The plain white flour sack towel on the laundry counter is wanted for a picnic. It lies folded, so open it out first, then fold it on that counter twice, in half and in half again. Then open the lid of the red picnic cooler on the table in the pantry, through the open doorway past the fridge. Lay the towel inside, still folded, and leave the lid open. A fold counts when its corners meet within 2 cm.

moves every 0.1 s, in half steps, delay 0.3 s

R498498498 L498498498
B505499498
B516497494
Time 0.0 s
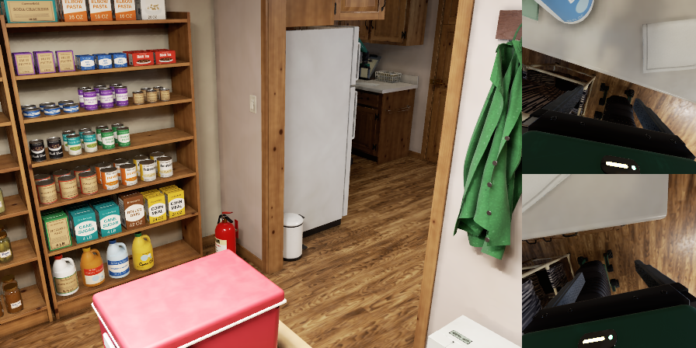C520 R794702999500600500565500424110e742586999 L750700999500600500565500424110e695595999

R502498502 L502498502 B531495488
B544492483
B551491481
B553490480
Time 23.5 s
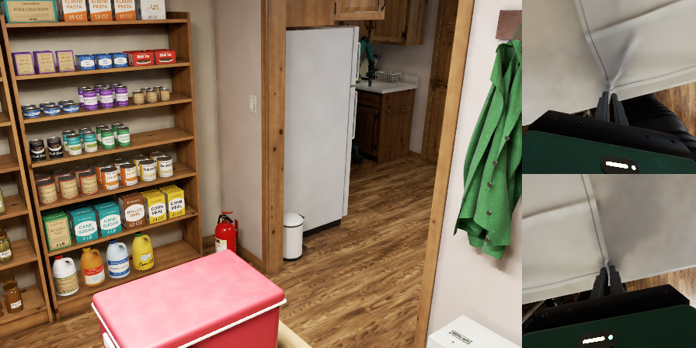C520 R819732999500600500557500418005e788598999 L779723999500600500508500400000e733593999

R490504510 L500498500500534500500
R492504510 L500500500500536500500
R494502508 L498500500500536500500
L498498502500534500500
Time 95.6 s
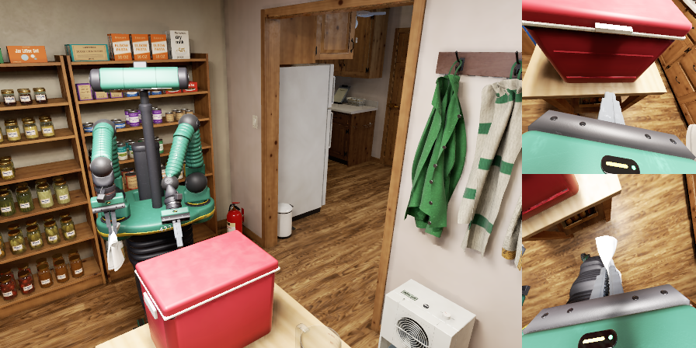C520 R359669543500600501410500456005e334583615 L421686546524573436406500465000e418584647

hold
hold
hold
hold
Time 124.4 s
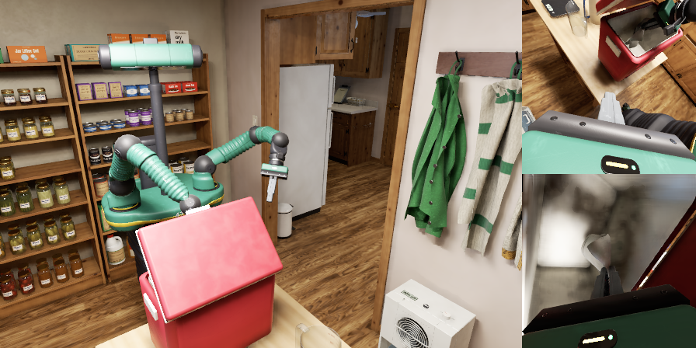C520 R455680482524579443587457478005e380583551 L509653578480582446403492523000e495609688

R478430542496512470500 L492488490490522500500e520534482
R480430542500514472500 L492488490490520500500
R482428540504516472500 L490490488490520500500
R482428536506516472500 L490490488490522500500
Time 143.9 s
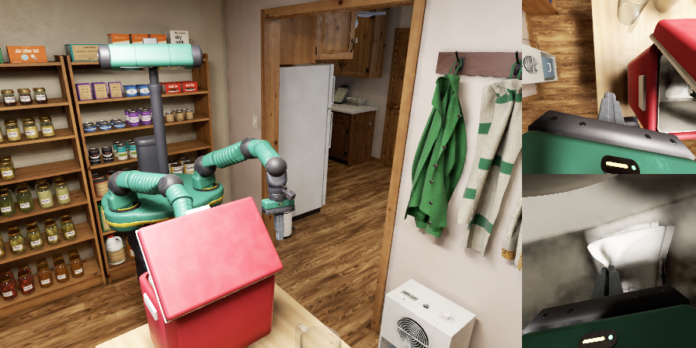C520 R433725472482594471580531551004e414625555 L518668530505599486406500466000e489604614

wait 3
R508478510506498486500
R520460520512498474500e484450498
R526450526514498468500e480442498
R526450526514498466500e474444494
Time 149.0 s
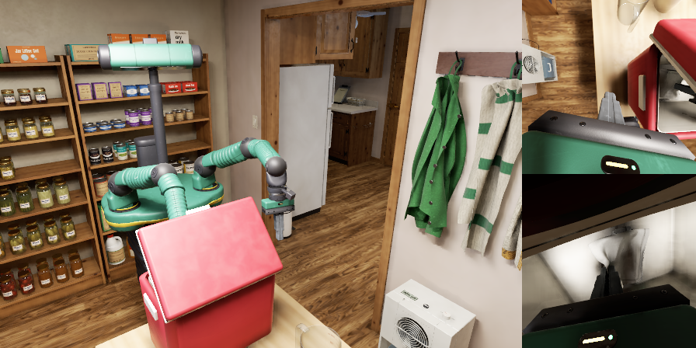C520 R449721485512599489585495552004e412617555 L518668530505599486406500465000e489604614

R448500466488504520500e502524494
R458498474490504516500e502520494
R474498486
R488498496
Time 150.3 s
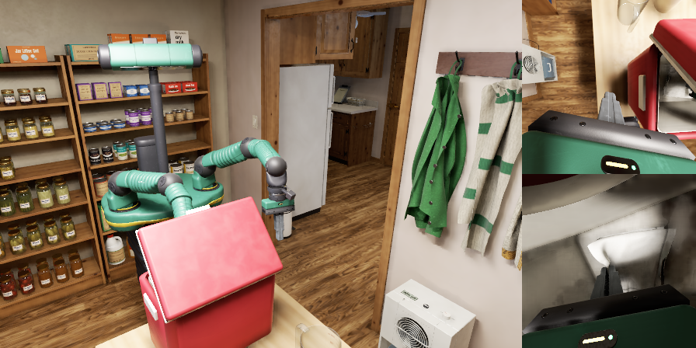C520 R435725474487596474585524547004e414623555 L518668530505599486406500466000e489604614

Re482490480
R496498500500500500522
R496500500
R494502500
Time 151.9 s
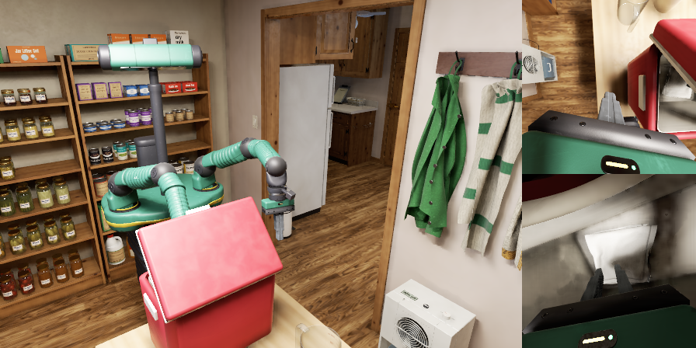C520 R440716476497597474587515546026e410612554 L517668530505599486406500465000e489604614

R562506536500504496500e518526510
R560508534e516532504
R552506528500502498500e514532500
R538506524500502498500e510526500
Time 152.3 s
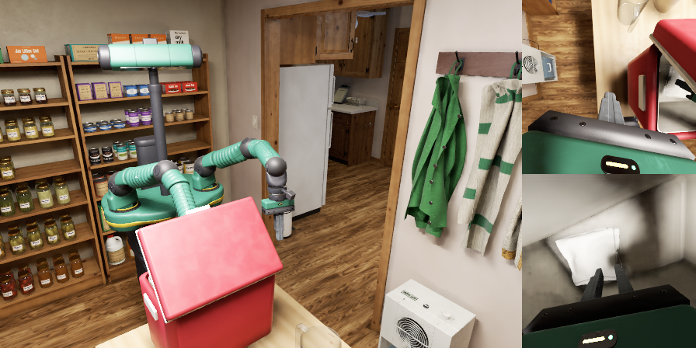C520 R456715484507597476590504544026e413613558 L517668529505599486406500466000e489604614

R518502512e502516496
hold
R496496500
hold
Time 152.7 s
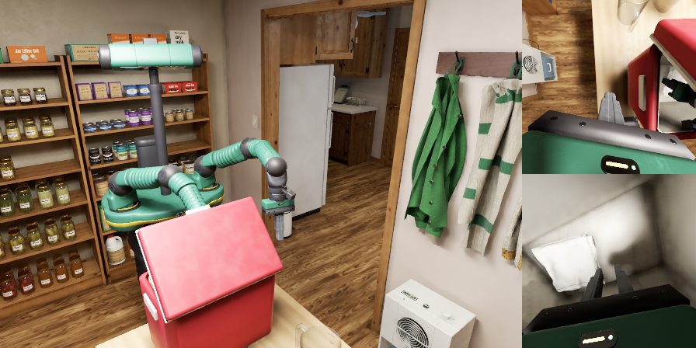C520 R466717489507597476591504542026e415617559 L518668530505599486406500465000e489604614

hold
R498506492500500496493
R498514482e502528492
R498520478498500494493e506534490
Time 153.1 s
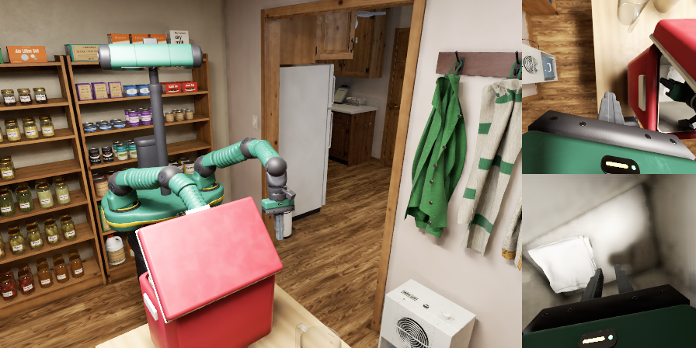C520 R467717489508597476591503542026e414617559 L518668530505599486406500466000e489604614

R500520478496500494500e500528488
R496520480498500494495e500528492
R496520484498500496500e504534492
R496522488498500498497e502534494
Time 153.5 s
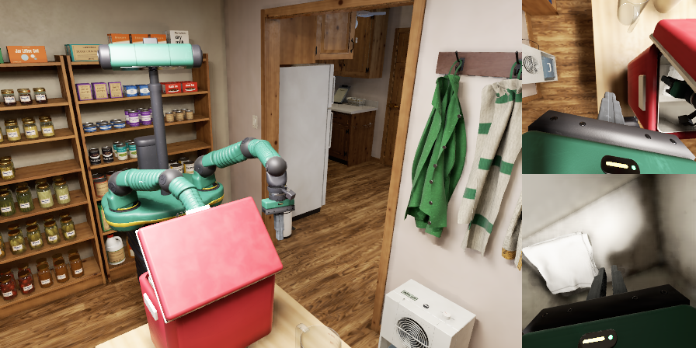C520 R467720486510596475591501542012e415621558 L518668530505599486406500465000e489604614

R496518490498500498500e502530492
R496510494
R496502500
hold
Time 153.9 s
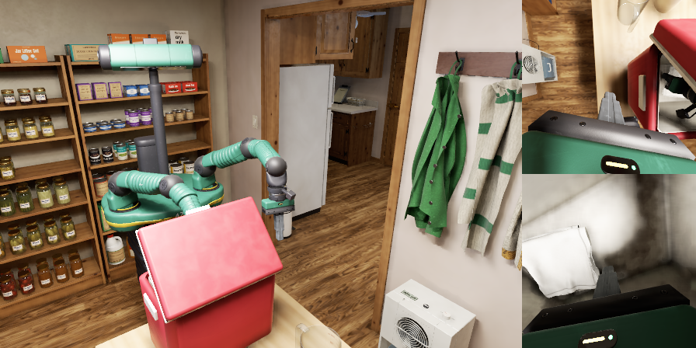C520 R467726482512596474591500542000e415626556 L518668530505599486406500466000e489604614

hold
hold
R496498500
R496500500
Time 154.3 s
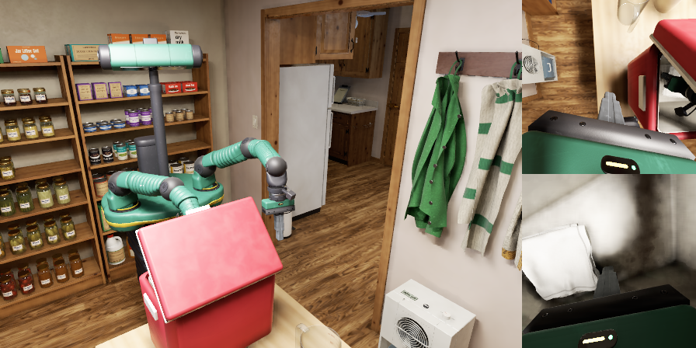C520 R467727481513596474591499542000e415628556 L518668530505599486406500465000e489604614

R496502502
R496502502
R496502502
hold
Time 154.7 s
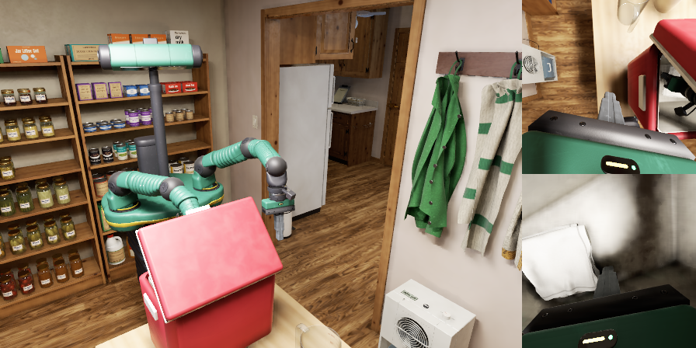C520 R467728481513596474591500542000e415628556 L518668530505599486406500466000e489604614

R498500500
R498502500
hold
R496500502
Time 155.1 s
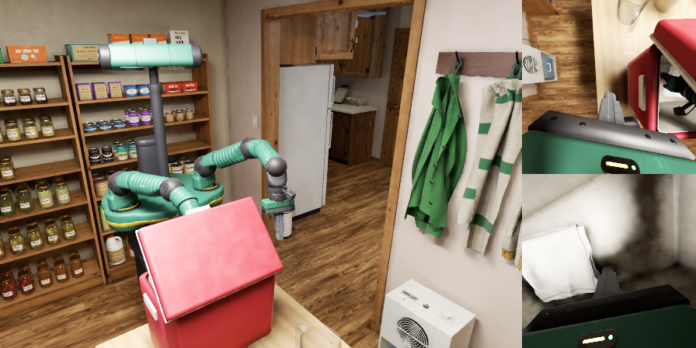C520 R467729481513596474591500542000e415628556 L518668530505599486406500465000e489604614

R496502502
R496504502
R496498500
hold
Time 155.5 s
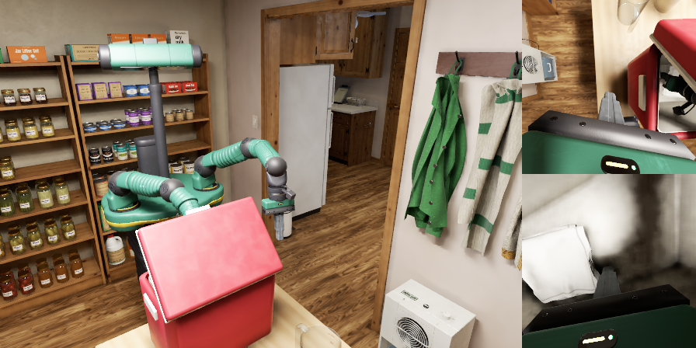C520 R467729481513596473591499542000e415629556 L518668530505599486406500466000e489604614

hold
hold
hold
hold
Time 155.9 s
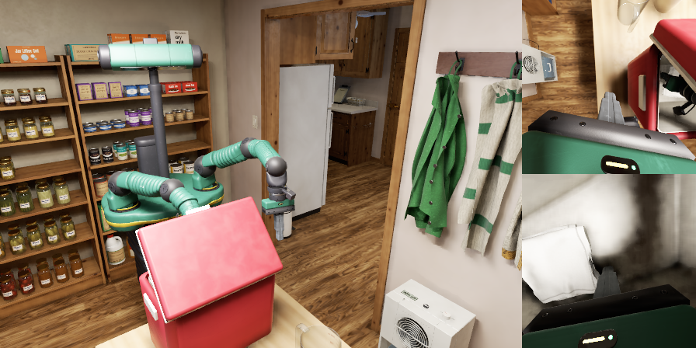C520 R467729481513596474591499542000e415629556 L518668530505599486406500465000e489604614

R496498502
hold
Re492500488
hold
R496494502
R496492500
R490492498
R482496494
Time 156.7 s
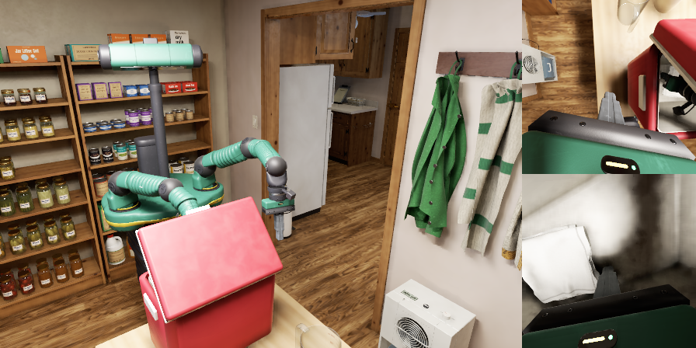C520 R467729481513596473591500542000e415628555 L518668530505599486406500465000e489604614

R478496492
R476496492
R478496492
R482496494
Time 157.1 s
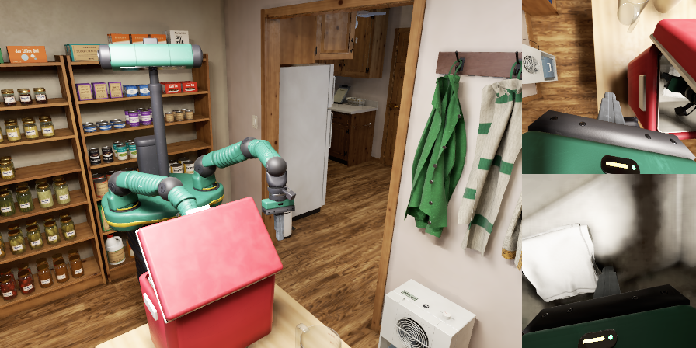C520 R466729481513596474591500542000e414627554 L518668530505599486406500465000e489604614

R484496494
R486498496
R490496498
hold
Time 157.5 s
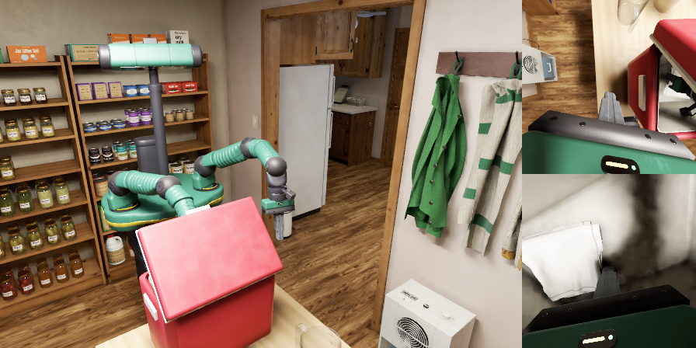C520 R462729479513596474591499542000e413625553 L518668530505599486406500466000e489604614

R502492504
R510490510
R518482516
R522474520500500502500
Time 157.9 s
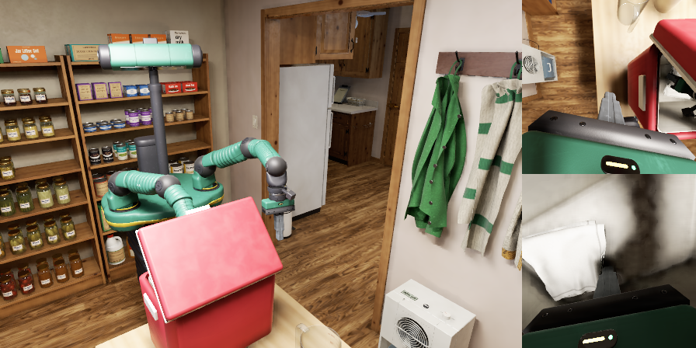C520 R460729478513596473591499542000e413624553 L518668530505599486406500465000e489604614

R520466526
R516466528502500502500
R506476520
hold
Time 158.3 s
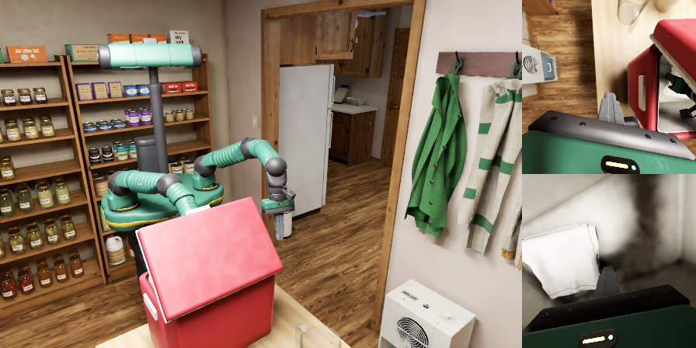C520 R464726481512596474591500542000e414624555 L518668530505599486406500465000e489604614

hold
hold
hold
R480484488500510492500 L496494510
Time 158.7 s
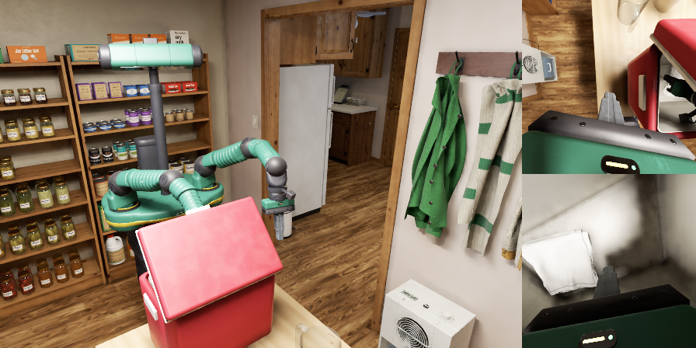C520 R467721485511596474591500542000e415621558 L518668530505599486406500466000e489604614

R464470474500522482500e488466496 L494492518
R458460468500528478500e486462498 L492490524
R462456470500528478500 L490488528
R476456474498528478500 L492488526
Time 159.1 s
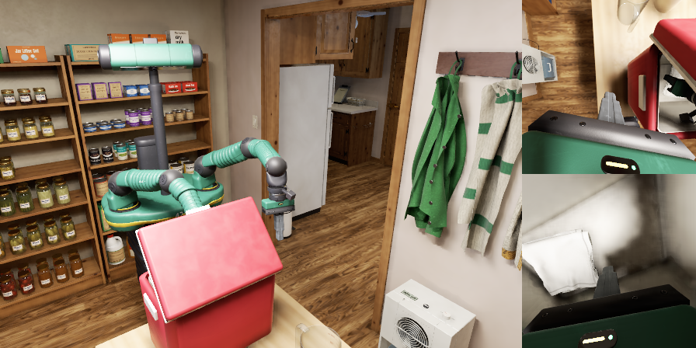C520 R466720483513596474592499539000e415619558 L518668530505599486406500465000e489603614

R490456480496528478500 L492492522
R500454484494528478500 L494494522
R502452484492528476500 L494492524
R502450484492528476500 L492490526
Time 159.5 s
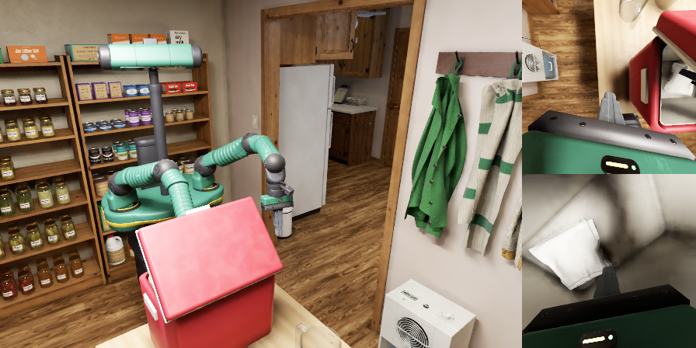C520 R459712477522593470597483520000e411610557 L517666535506599486406500465000e490600620

R500450486494528478500 L492488526
R498448490494526480500 L490488526
R492444498492522480500 L488488530
R482434516492514486500 L486486538
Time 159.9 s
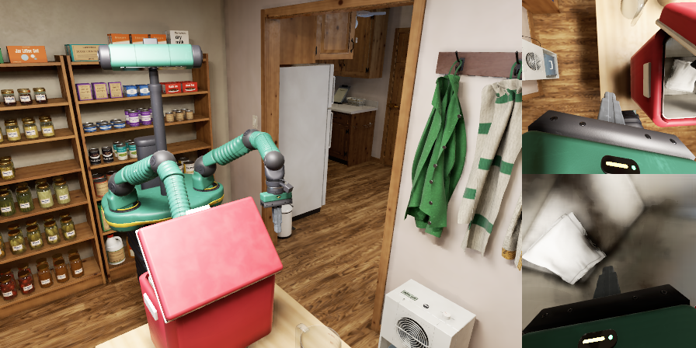C520 R459703473531586460594467501000e408602560 L516665540506599486406500465000e491597625

R470426534492506492500 L482484546e500482540
R464422544494502494500 L476482548e498480542
R462424548494502492500 L476482546e494480538
R460428544494506488500 L476484540
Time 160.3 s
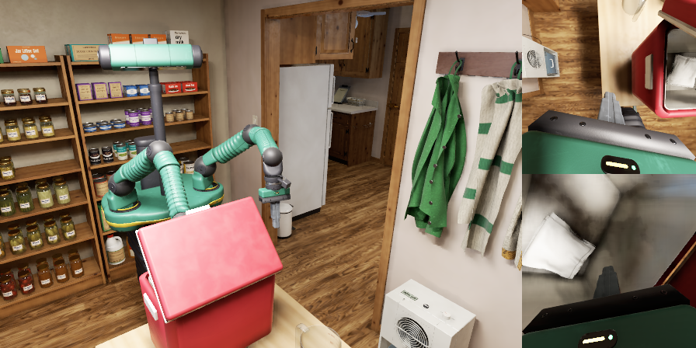C520 R458691473535580450588454489000e404592565 L515664546506599486406500465000e490592632

R456430542496510484500 L476486534
R454432542498514482500 L474486530
R454434540498514480540 L474486530502500500540
R454446534502516484540 L478486524500500500540
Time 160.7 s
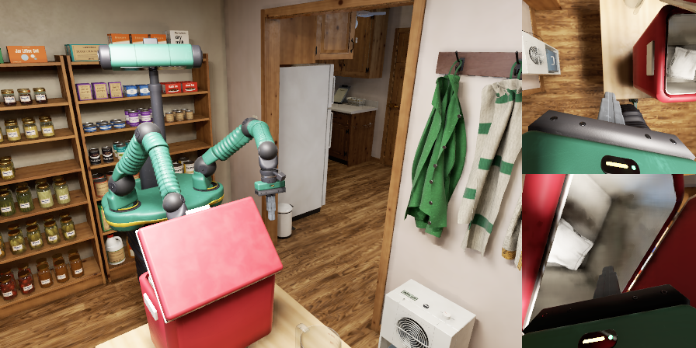C520 R451675483538574445584448489000e391577573 L510661556506599486406500465000e489587642

R454456528508516488540e488480562 L482490518500500500540
R462470524514516492540e514492570 L488492514500500502540
R466476518514516492540e520498562 L492496512502500502540
R462480512516518496540e518502552 L492496508502500500540
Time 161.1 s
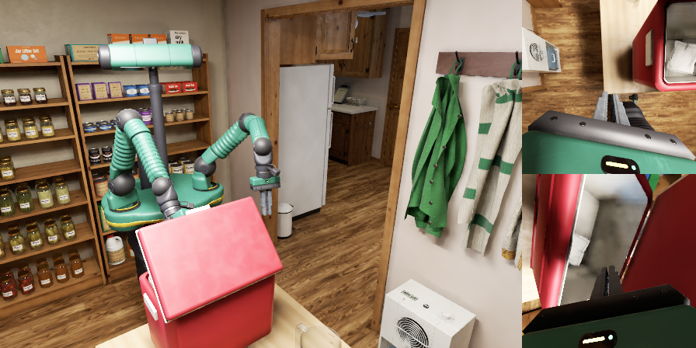C520 R442661491542568439575437481012e374566579 L506658562506599486406501465017e485583648

R458476512518520494540e514502548 L490494508500500500540
R444474516520524494540e508500548 L488492510500500500536
R440468522522526492500e498498544 L486490512
R440466524524526492500e494500538 L484492512
